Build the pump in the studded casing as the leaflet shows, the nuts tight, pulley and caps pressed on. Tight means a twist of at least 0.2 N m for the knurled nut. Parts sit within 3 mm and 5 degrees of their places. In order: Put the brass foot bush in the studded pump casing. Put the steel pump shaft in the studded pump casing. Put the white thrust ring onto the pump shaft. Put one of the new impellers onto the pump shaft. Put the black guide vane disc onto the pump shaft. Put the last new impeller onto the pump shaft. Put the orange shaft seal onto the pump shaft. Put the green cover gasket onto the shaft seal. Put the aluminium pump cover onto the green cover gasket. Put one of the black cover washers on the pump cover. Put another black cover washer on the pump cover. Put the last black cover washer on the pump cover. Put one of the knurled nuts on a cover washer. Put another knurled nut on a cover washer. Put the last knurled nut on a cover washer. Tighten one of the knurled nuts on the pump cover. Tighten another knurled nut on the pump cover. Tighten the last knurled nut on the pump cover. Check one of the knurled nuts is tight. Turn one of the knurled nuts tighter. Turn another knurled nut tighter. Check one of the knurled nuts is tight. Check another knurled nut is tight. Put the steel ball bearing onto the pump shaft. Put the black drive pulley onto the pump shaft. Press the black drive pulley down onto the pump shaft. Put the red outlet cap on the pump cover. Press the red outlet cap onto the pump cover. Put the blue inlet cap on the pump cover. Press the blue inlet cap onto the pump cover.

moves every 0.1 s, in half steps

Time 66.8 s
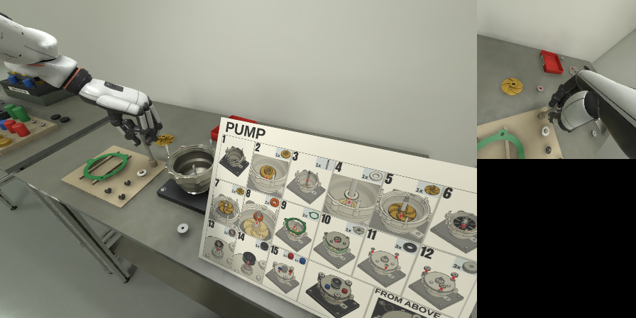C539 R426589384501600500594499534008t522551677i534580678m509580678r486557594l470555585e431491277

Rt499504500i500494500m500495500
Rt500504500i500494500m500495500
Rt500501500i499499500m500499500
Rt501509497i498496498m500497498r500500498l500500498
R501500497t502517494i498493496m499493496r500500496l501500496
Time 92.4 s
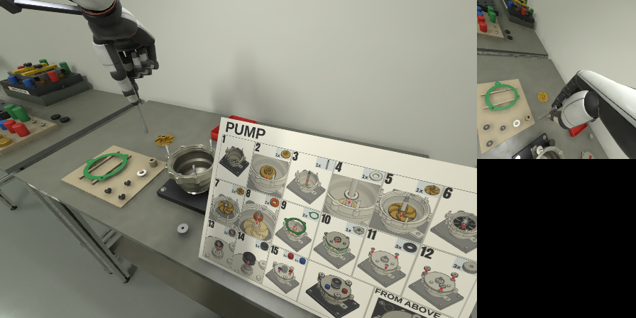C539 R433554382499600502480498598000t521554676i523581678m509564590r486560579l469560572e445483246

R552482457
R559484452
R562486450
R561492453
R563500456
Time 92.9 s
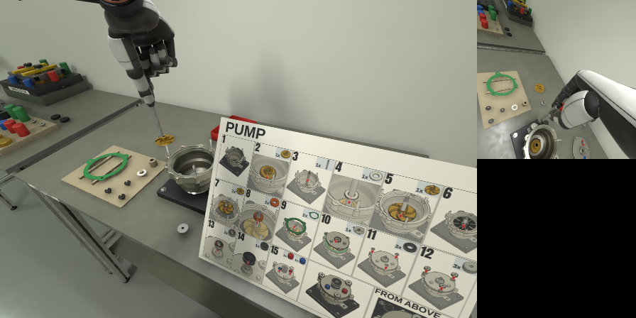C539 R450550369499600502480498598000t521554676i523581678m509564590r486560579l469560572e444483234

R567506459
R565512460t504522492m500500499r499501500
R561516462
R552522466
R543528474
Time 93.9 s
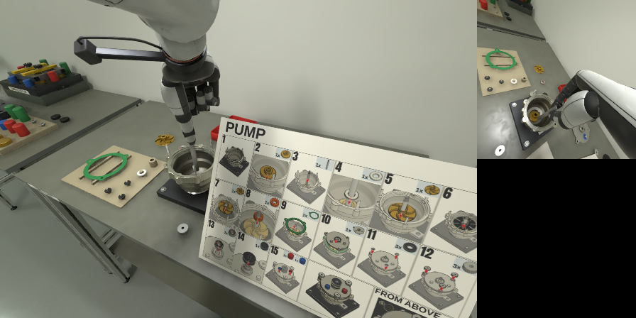C539 R471568355499600501480499598000t522554676i523581678m509564589r485561580l469560573e441483232

R499524498
R499512498
hold
hold
hold
hold
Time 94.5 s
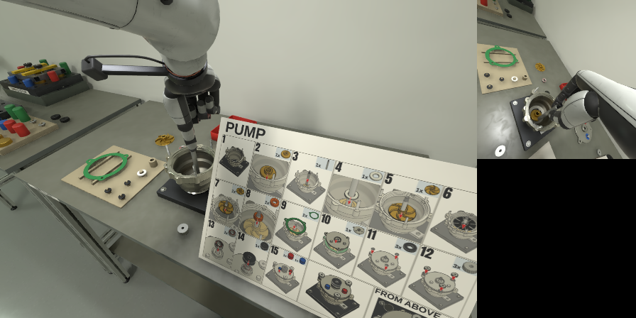C539 R471572355499600501480499598000t522554676i523581678m509564589r485561580l469560573e441483232

hold
R500498500
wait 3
R502502499
R502504499
R504506498503500501500
R504510498
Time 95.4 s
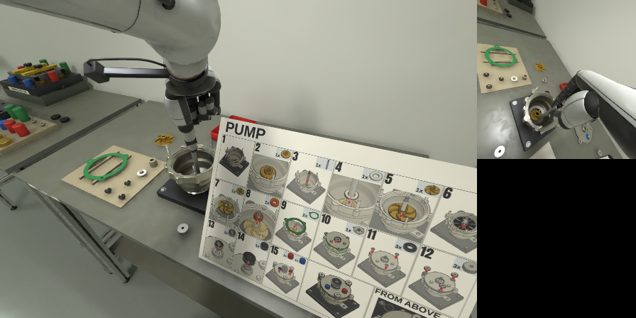C539 R471573356499600502480498598000t522554676i523581678m509564589r485561580l469560573e441483233

R501514497503500501500
R501516497503500501500
R504514498504500500500
R502514499
R501514497
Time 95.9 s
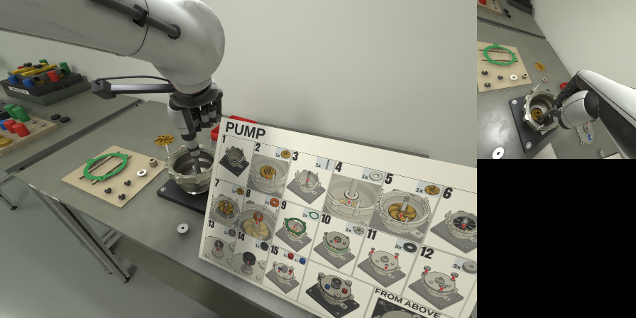C539 R472577356499600505480495598000t522554676i523581678m509564589r485561580l469560573e441483233

R501512497501500502500
R502508499
R502506499
R500502500
R498498501
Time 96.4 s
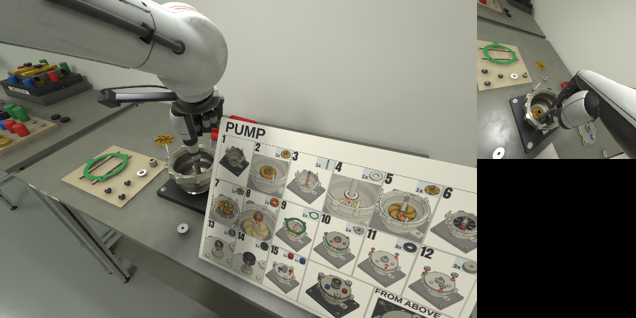C539 R472580356498600505480495598000t522554676i523581678m509564589r485561580l469560573e441483234

R497498504
R497498504
R497498504
R497496504t505522492
hold
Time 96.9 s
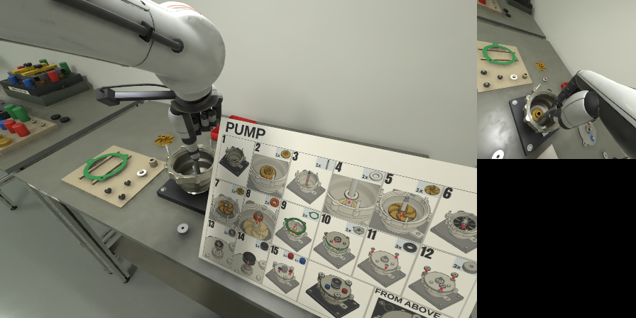C539 R471580357498600505480495598000t522554676i523581678m509564589r485561580l469560573e442483234

R496498502
R496498502
R498498501
R500498500
hold
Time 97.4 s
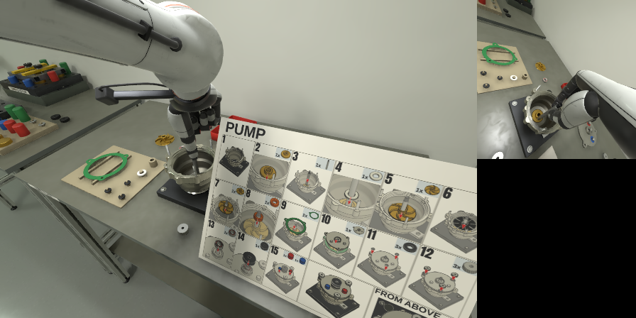C539 R470580357498600505480495598000t524554676i523581678m509564589r485561580l469560573e442483235

hold
R496498505502500499500
R491498509504500498500
R490498512t502521492
R495500512
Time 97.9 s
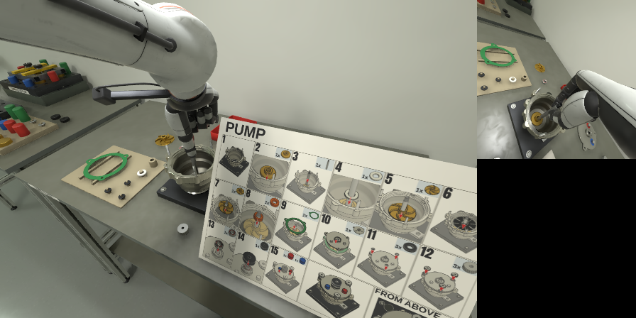C539 R469580360499600506480494598000t523554676i523581678m509564589r485561580l469560573e442483235

R497502508
hold
hold
hold
R501502497
R501504497
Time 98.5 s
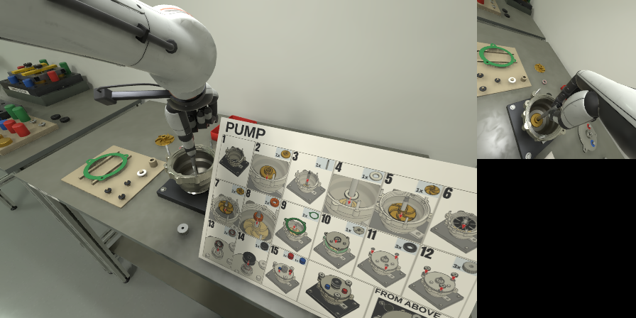C539 R469580360499600506480493598000t523554676i523581678m509564589r485561580l469560573e443483236

R501506497
R501508497
R500510496
R500512496
R500512496
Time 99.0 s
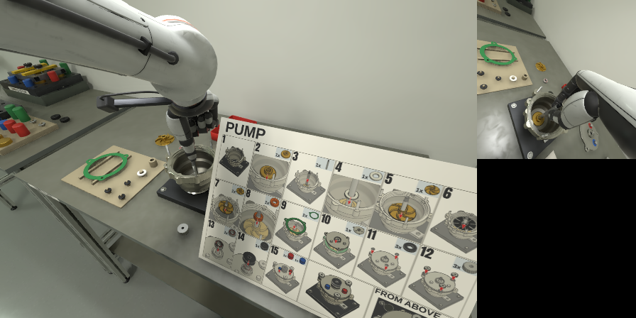C539 R469583360499600506480493598000t523554676i523581678m509564589r485561580l469560573e443483236

R501510497
R502508499
R499508498t501521492
hold
hold
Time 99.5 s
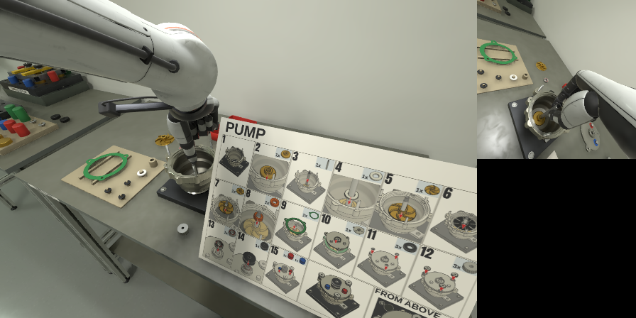C539 R469585360499600507480493598000t523554676i523581678m509564589r485561580l469560573e443483237

R501508497
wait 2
R499504498
R498502501t500515495i502483494
R500500500t500505498i501494498
R500498500t500499500i500501500
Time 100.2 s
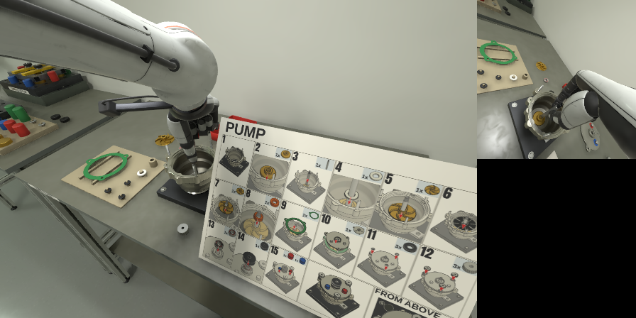C539 R469584360499600507480493598000t523553676i523581678m509564589r485561580l469560573e443483237

hold
R500498500
R500490500t501500500i500501500
R500482500t500498500i500502500
R500472500t500491500i499508500m500500503r500499502l500499502
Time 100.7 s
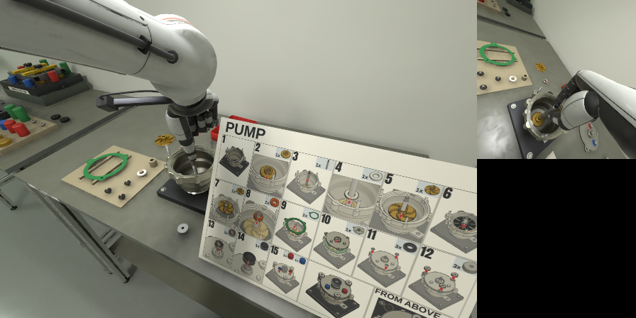C539 R468582360499600507480493598002t523551676i523584678m509564589r485561580l469560573e443483236

R500466500t499496500i499502500r500500505l500500504
R497458499497502499500t499493500i499506500m500498509r500498505l500498505
R494454501496502500500t499491500i499508499m500499505r501496506l501497508
R490458503495504498500t499490500i499509499m499499510r501496506
R487466505493504499500m499500507r500498505l501499503
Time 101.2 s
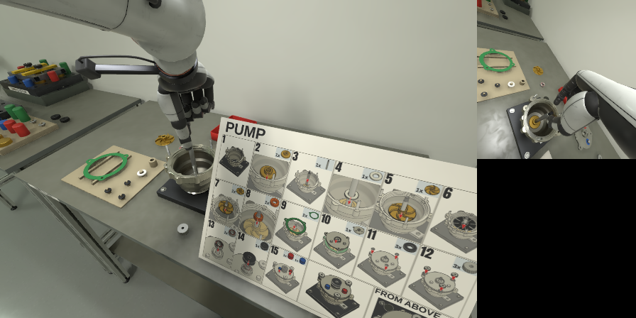C539 R467571360500600504482496598020t521538676i522596678m509562600r486556589l469556582e442483233

R487474505m499500507l501500502
R491482505496502500500r500500503l501500502
R494490501t500499500m500500503r500500503
Rl500499502
Rr500501502
hold
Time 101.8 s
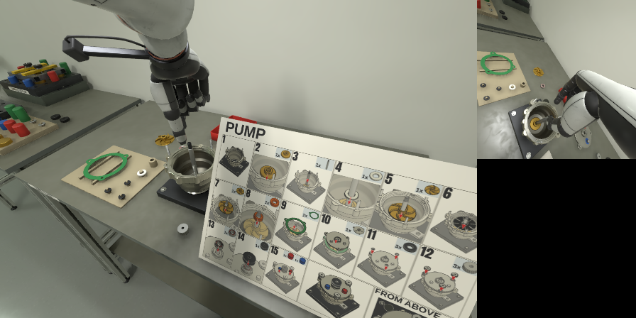C539 R465568361500600501483499599023t521536676i521598678m509561605r486557593l469555585e442483233

R500498500
R488498504
R472500507
R456502511
R442504514
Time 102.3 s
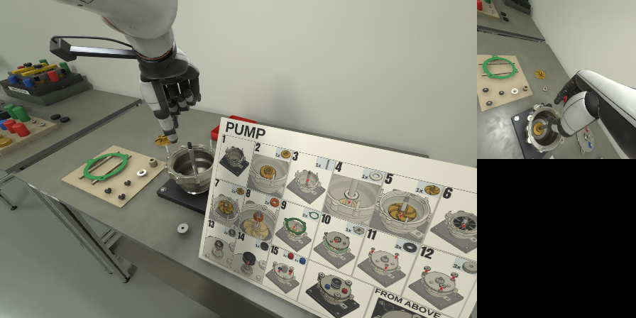C539 R457568363500600500483500599023t521536676i521598678m509561605r486557594l469555585e443483233

R430508518
R427514520
R430518520
R436522519
R442524519
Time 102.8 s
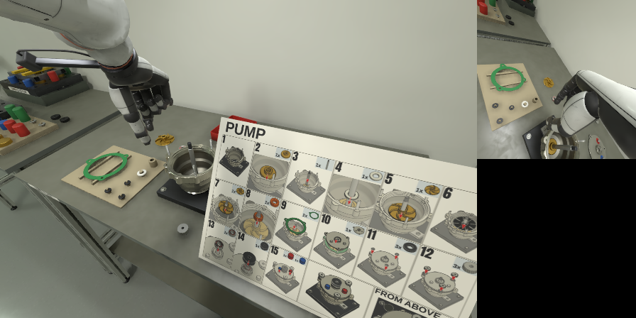C539 R438573369500600500483500599023t521536676i521598678m509561605r486557594l469555585e445483237

R446526517
R449536515
R448548513i500499500
R453562513t500503500i500497500m500501500r500500499l501500499
R460570509t500501500i500499500r499500500l501500500
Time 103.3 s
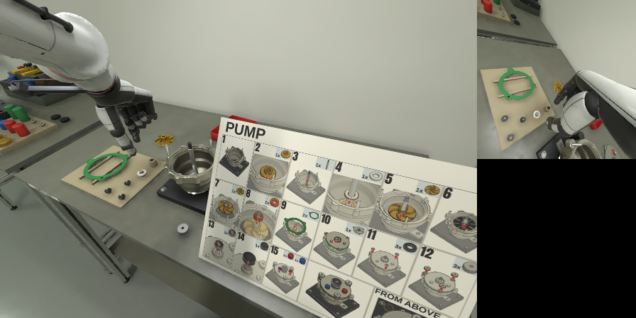C539 R424586374500600500483500599021t521537676i522597678m509562605r486557594l470555584e444483246

R475574504t500503500i500497500r500500499l501500499
R489570501t501507499i501493499m500500496r500500496l500501497
R499564498t500501500i500499500m500500501r500501500l500501500
R502556499t500497500r500500501l500500501
R504544498m500500503
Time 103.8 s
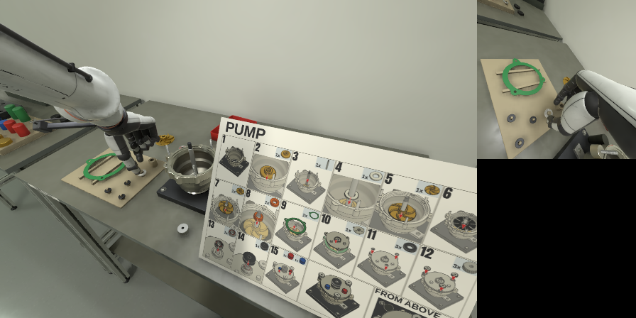C539 R421604374500600500483500599019t521539676i522595678m509562605r486557593l470556584e443484256

R505528497
R504514495
hold
R502498499
hold
Ri499501500
R501500497t500504500i500497500m500500499l500500499
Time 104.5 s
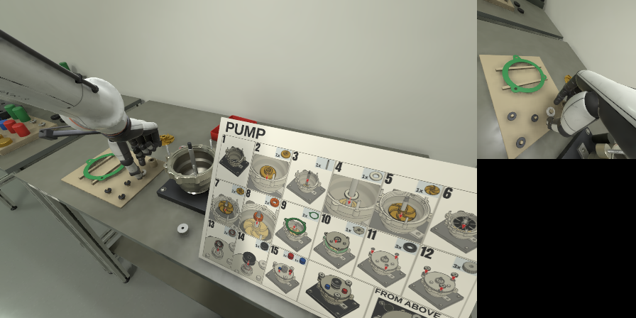C539 R422607374500600501483499599021t521537676i522596678m509562606r486557593l470555584e443484258

R499504498t500501500i500499500m499500500l501500500
R499508498t500504499i500495499m500500499
R500510500t500499500i499500500m500500501l500500501
R501510497t500502500i500497500m500500499l500500499
R500510496t501506499i501494499m500500497r500501497l500501497
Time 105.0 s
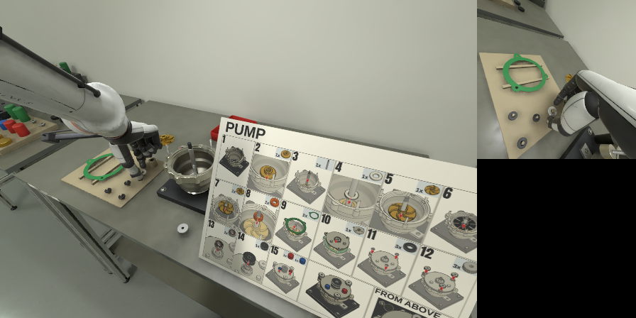C539 R422610374500600501483499599018t521539676i521594678m509561605r486557593l470555584e443485259

R501506497t501512498i502488497m500499495r500500496l501501496
R501504497t499497501i499503501m500500502r500500501l500500501
R501504497i498507501m500500503
Rt499492502i498508502
Rt499494501i498507501m500501501
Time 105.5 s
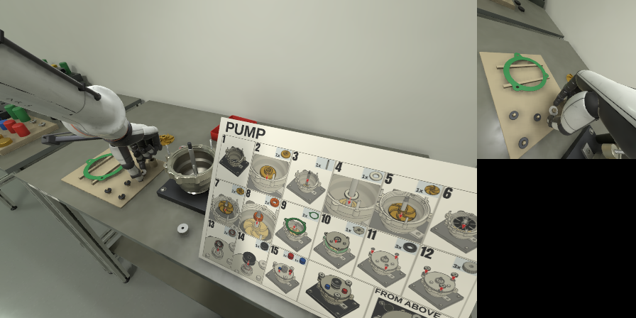C539 R421610374500600501483499599015t521541676i522592678m509561605r486557594l470556584e442485260

Rt500494501i499506501
Rt500502500i500500501
Rt500506500i500496500
hold
Rt500505500i500494500
Rt500500499i501494500
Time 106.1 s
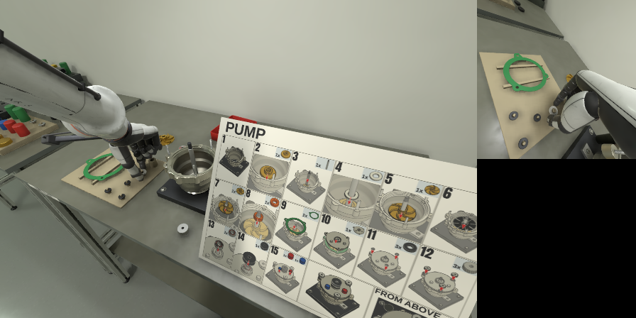C539 R421610374500600501483499599013t521543677i521592678m509562605r486557594l470556584e442485259

Ri501494500
Ri501492500
Rt500499500i501492499
Ri501492499
Rt501502500i501494498
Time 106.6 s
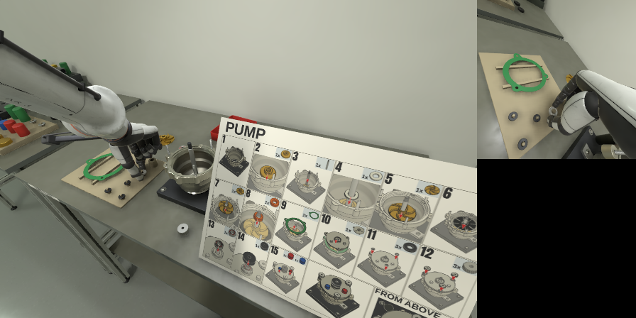C539 R421610375500600502483498599012t521540676i522586679m509562605r486557594l470556584e442485259

R502504495t501508499i501493498m500500497r500500498l501500498
R502500495t501512498i501490497m500499495r500500496l501501496
R502494495t501511497i502489497r500500496
R503490496m500500495r500500496l501501496
R503484496t501508498m500500495r500500496l501501497
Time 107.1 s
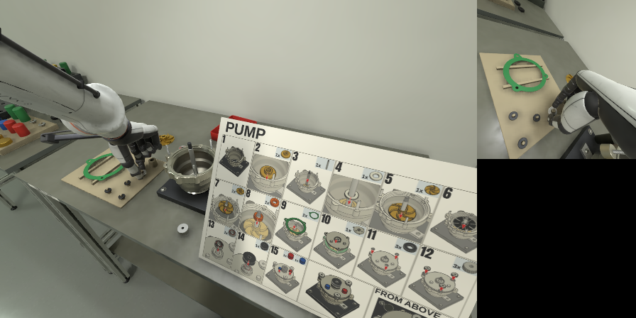C539 R422609374500600501483499599005t522546675i523584679m509561600r486557589l470557580e443485259

R502482495t500502500i501492498r500500496l501501497
R501482497m500500496r500501496l500500497
R500484500i500498500m500501497l499501497
R500490500t500501500i500498500r499502498
Rt500504499i500496499m500501498r499502498
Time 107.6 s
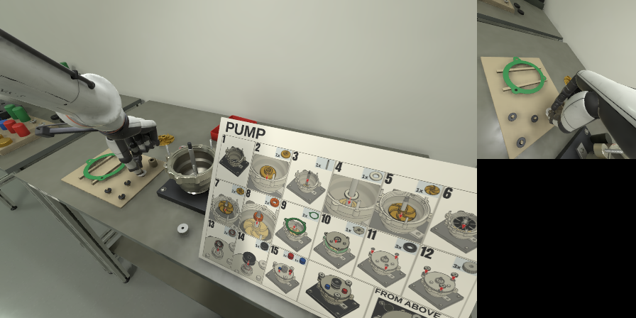C539 R422605374500600501483499599000t522549675i524575677m509562594r486558584l469558575e443484256

Rt499501502i499501502m499499512r500499510l501497509
Rt499501502i499501502
Rt500501502i500500502l501498508
Rt500504500
Rt500496501i499509502
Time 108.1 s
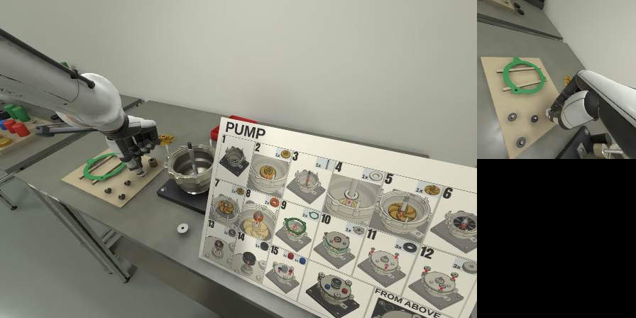C539 R422605374500600501483499599000t521552677i523575679m508561606r486557594l470555585e443484256

Rt499475504i498527504
Rt500454503i497558501
Rt501447499i497560496
Rt501461496i500540495
Rt500475495i501520495
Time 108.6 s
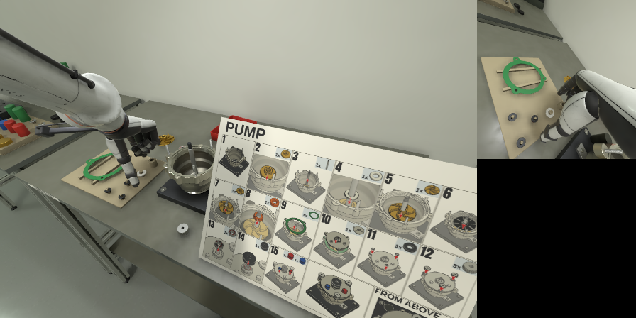C539 R422605374500600501483499599082t522497679i520640678m508562606r486557594l470555585e443484256

Rt500487497i502508498
hold
hold
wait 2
Rt500502501i500497501
Ri500498501
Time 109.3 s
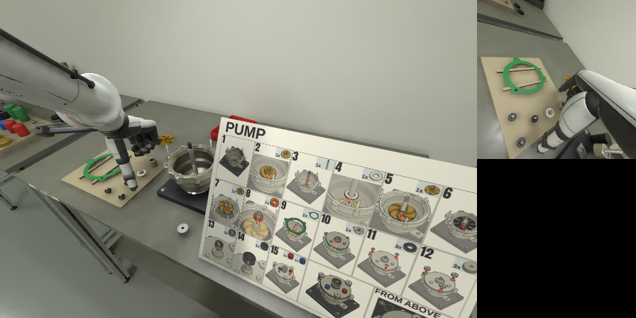C539 R422605374500600501483499599099t522485675i522648677m508562606r486557594l470555585e443484256

R502498499
hold
Rt500504501i500498501
R502498499t500503501
Rt500506501i500495501m500500498r500500498l500500498
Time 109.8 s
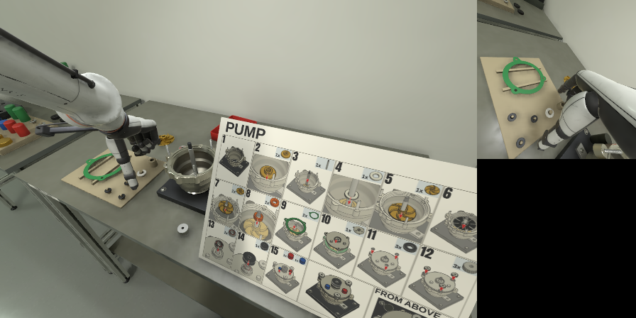C539 R422605374500600501483499599092t522490677i522643678m508562606r486557594l470555585e443484256

R504498500t500502500i500497500m500500499r499500500l500501500
Rt500506500i500493500l500500501
R504500500t499510499i499489499m500500501r500500501l500500501
Rt499510500i499489500
R503500501t500510500i500489500
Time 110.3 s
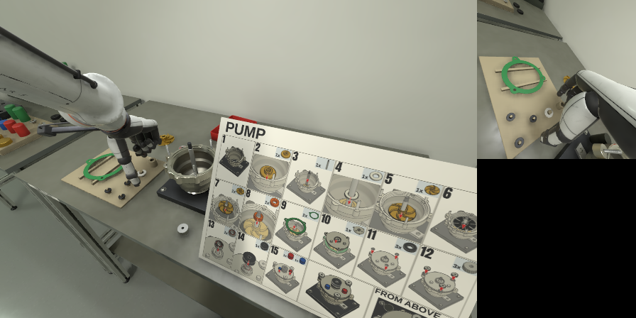C539 R422605374500600501483499599073t521501677i521630678m508562605r486557594l470555585e443484257

R502500499t500511500i500487500
R504502498t500510500i500488500
R503502496t500510499i500488497
R501504497t500509500i500488488
R501508497t500509496i501488481
